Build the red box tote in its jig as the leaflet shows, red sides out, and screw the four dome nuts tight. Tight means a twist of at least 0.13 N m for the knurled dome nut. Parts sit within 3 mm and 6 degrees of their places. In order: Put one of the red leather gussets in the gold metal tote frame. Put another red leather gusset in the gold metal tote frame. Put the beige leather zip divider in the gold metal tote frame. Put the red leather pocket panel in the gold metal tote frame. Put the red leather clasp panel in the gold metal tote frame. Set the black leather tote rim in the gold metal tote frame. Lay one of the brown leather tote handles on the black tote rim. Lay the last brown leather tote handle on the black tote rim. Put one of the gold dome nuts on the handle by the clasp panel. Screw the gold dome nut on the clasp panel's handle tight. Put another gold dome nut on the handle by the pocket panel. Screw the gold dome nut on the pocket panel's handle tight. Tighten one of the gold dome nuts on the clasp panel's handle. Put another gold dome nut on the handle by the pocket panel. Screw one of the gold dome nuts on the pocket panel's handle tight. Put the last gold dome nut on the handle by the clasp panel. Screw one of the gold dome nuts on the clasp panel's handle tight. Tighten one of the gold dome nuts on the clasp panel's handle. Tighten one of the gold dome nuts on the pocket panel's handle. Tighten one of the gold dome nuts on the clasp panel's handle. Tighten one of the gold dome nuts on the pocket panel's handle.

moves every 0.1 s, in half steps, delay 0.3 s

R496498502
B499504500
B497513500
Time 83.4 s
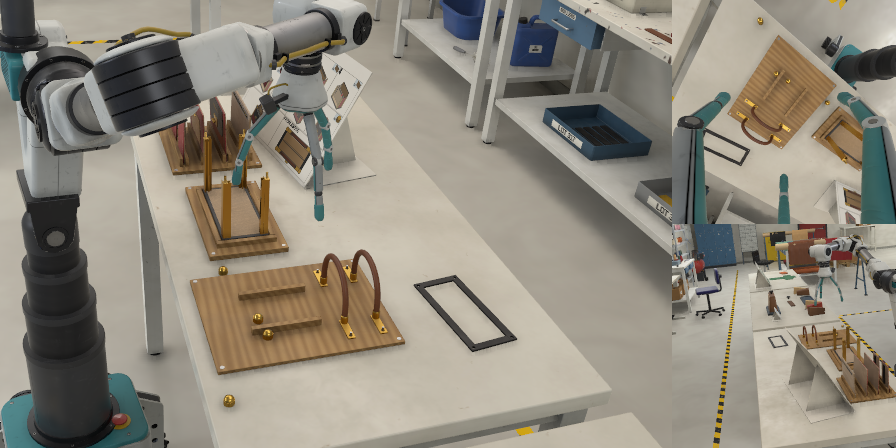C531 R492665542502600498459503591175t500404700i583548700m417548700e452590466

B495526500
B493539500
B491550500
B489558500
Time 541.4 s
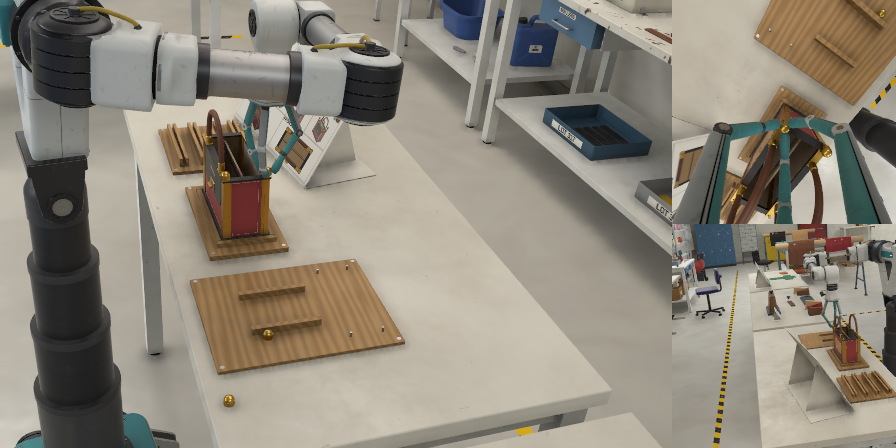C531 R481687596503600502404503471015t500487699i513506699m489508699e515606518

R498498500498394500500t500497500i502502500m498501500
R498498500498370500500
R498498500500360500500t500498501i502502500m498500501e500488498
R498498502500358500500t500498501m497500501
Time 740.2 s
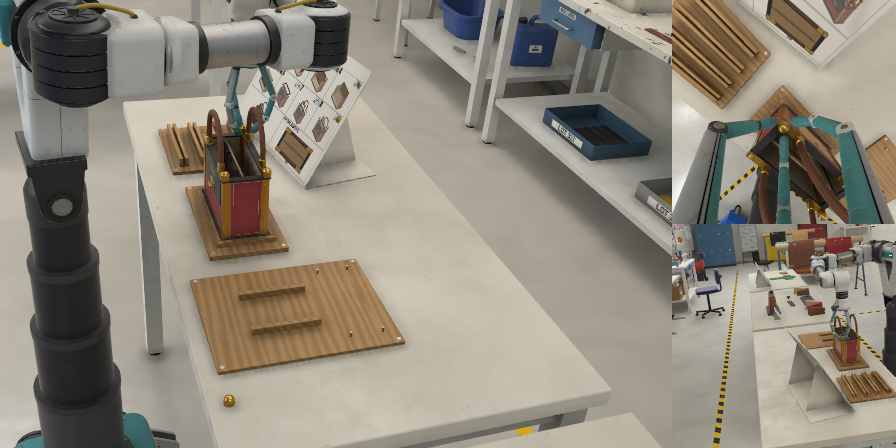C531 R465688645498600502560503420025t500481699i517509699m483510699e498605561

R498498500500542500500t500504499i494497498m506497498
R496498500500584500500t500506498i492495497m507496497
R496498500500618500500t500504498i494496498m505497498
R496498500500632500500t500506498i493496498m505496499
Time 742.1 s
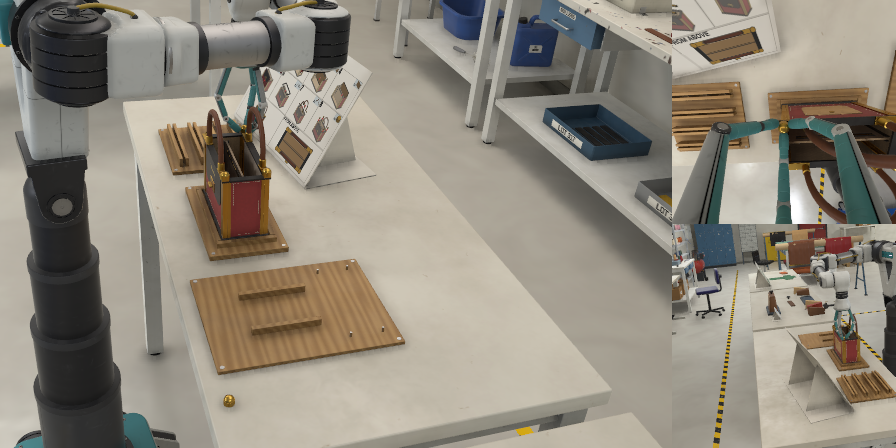C531 R467687643500600503472503404015t500485699i512507699m489506699e498605561

R496498500500372498500t500498500i504502500m496502500
R496498500500364500500m496502500
R496500500500360500500t500499500
R498500500500384500500t500503501i496498500m503499501
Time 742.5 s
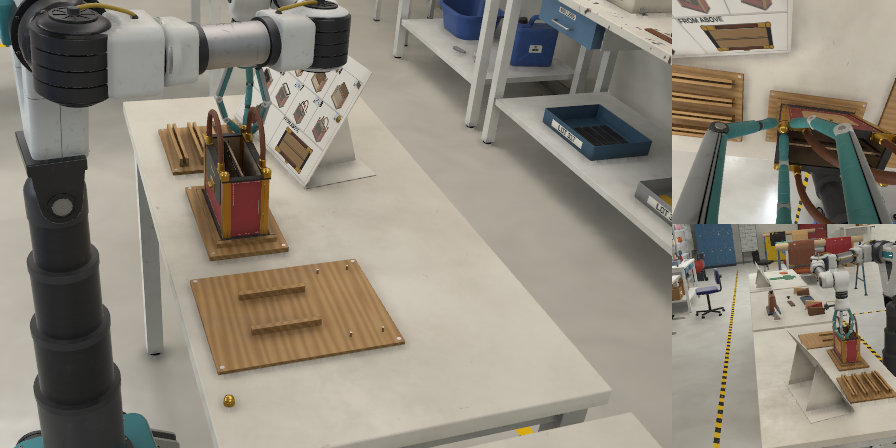C531 R467687644499600503498503400021t500482699i514509699m486508699e498605561

R498498500500426500500i496498500m503499501
Rt500504500i496498500
Rt500505500i496498500m504498500
R498498500500522500500t500504499i496497499m505497499
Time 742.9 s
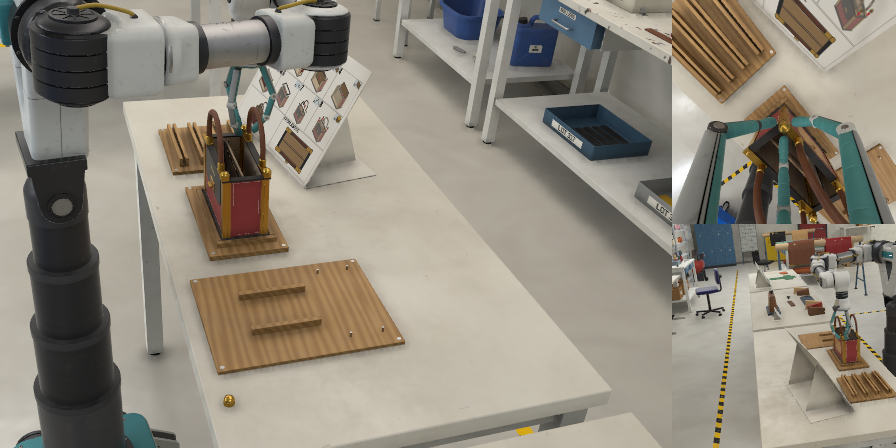C531 R465688646498600502567503426026t500481699i517510699m483509699e498605561

R496500500500564500500t500508497i491494496m510494496
R496500500500604500500t500508497i490494496m509495496
R496498500500626500500t500506498i491496497m506496497
R498498500500634500500t500507498i489496497m507495498
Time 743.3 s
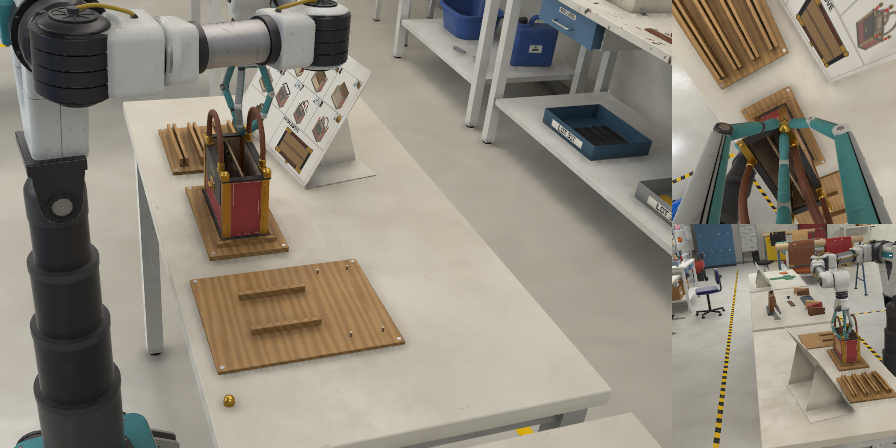C531 R465687646497600501576503435016t500486700i513508700m488507699e498604561

R498498500500636500500i488496496m507494497
R498498500500616500500t500504499i494498498m504497499
R498498498500576500500t500501500i501500500m501500500
Rt500499500m500501500
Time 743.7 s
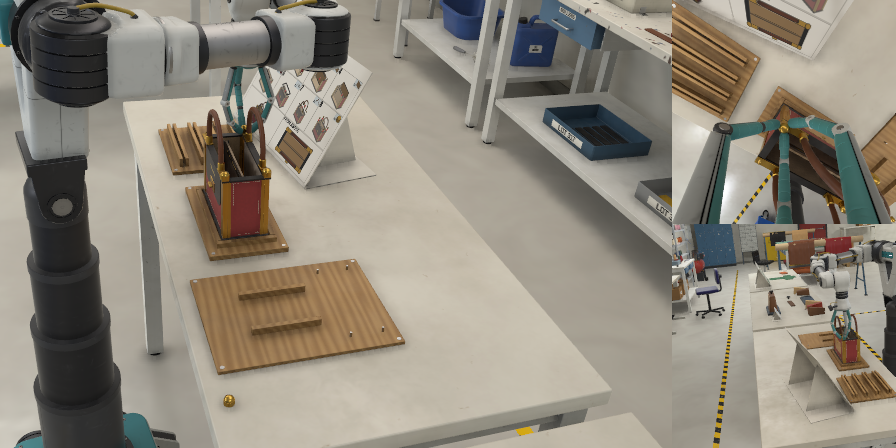C531 R466688645498600503524503403013t500487699i513506699m490506698e498605561

Rt500499500i502501500m499501500
R498498500500480498500t500498500i502502500m498501500
R498498500500436498500t500498500i503502500m497502500
R496498500500396498500t500497499
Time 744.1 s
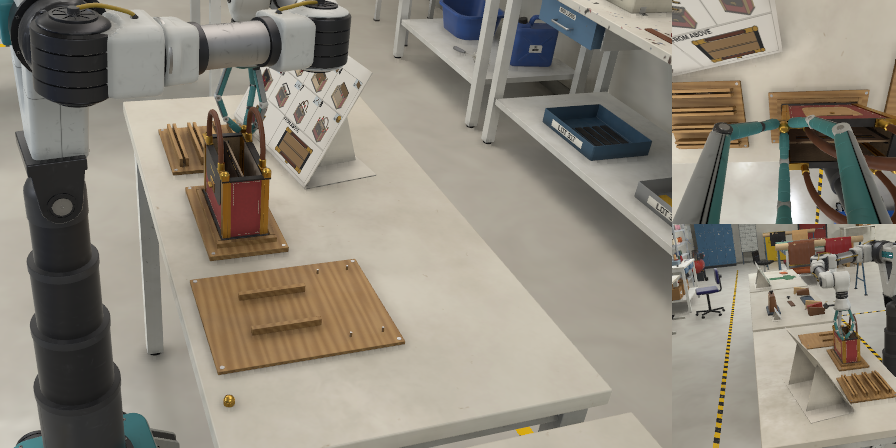C531 R467688643500600503473503404016t500485699i514506699m489507699e498605561

R496498500500372500500i502501500m497502500
R496498500500364500500t500498500i501501500m497501500
R498498500500362500500t500498501i501502500
R498498500500384500500t500503501i496499500m503498500
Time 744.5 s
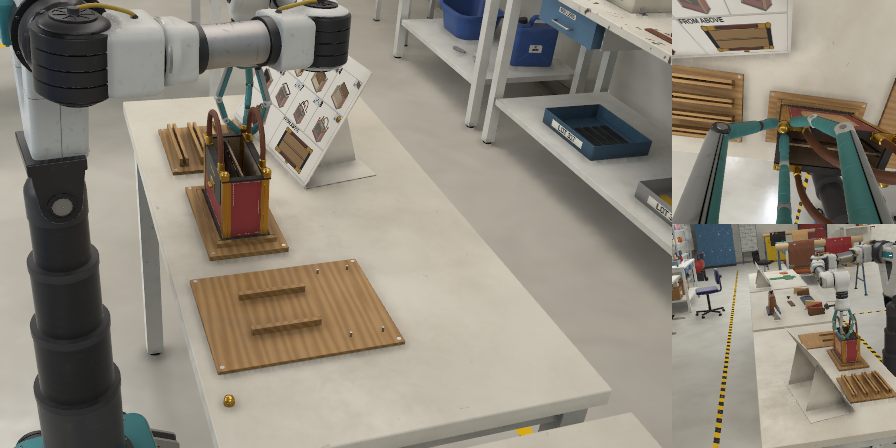C531 R467688644500600503498503400022t500483699i516508699m486509699e498605561

R498498500500426500500
Rt500505500
Rt500504500i496498500m503498500
R498498500500522500500t500503499i496498499m503498499
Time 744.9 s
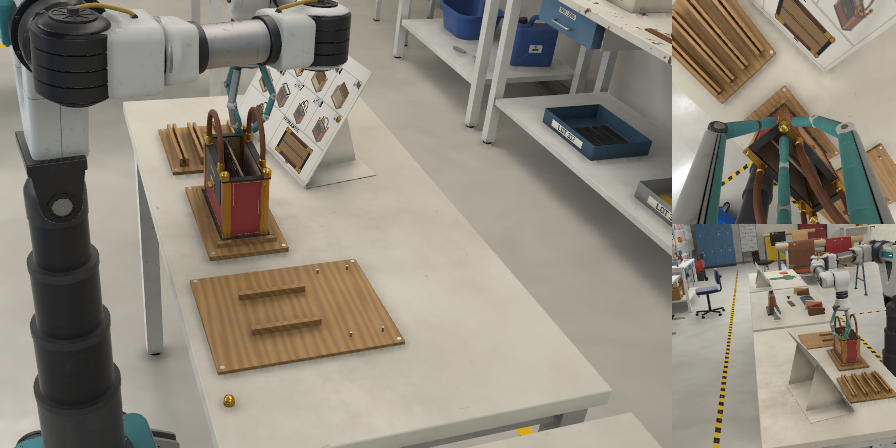C531 R465687645498600502566503425025t500481699i517509699m484509699e498604561

R498498500500564500500t500507498i491495497m508495497
R498498500500604500500t500505498i493495497m506496498
R498500500500626500500i494497497m504497498
R498498500500634500500t500506498i492496497m505497498
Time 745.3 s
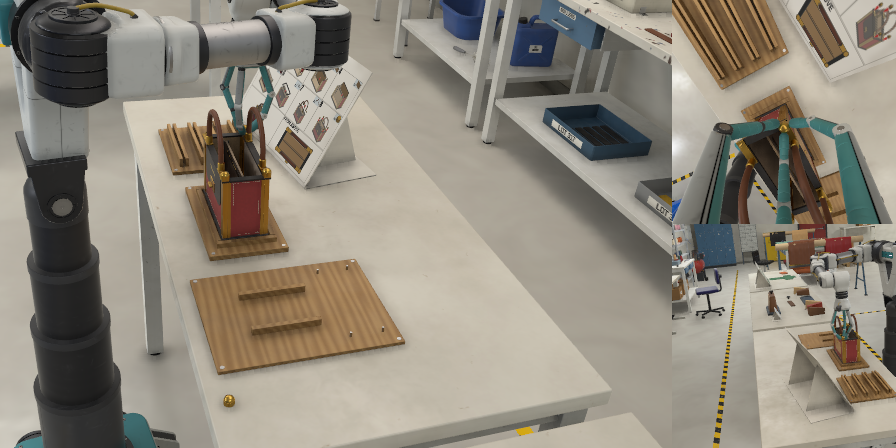C531 R465687646497600502576503435016t500486700i513508700m489507699e498604561

R498498500498636500500t500507497i491496496m506496497
R498498500498614500500t500504499i496498499m503498499
R498498500500576500500t500500501i501500500m500500501
Rt500499500m499501500
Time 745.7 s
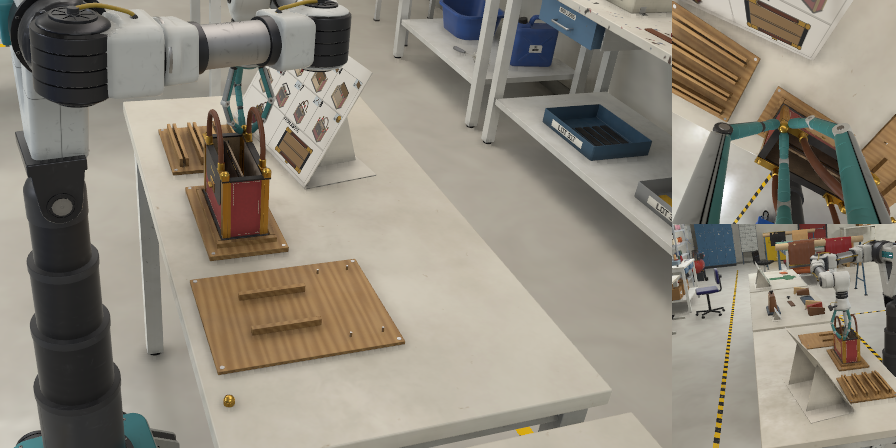C531 R466688645498600503524503403013t500486699i512507699m490506698e498605561

R498498498500514500500t500498500i502501500m499501500
R498498500500480500500t500498499i502501500m498501499
R498498500500436498500t500498500i503502500m498501500
R496498500500396498500t500497500m497502500
